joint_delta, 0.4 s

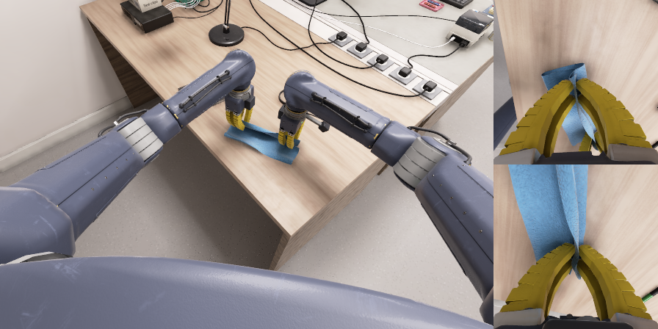R joints 56 13 -72 71 89 -105 20, 635 -47 761, 0 0 -100, 92 -39 0, 1. L joints 49 13 -50 67 82 -117 -37, 675 127 777, 0 0 -100, 92 -39 0, 2. Camera 88 11 1470, 52 8 -85, 16 -99 0

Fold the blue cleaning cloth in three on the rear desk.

R498506495524504492522530 L489512499526505494513528
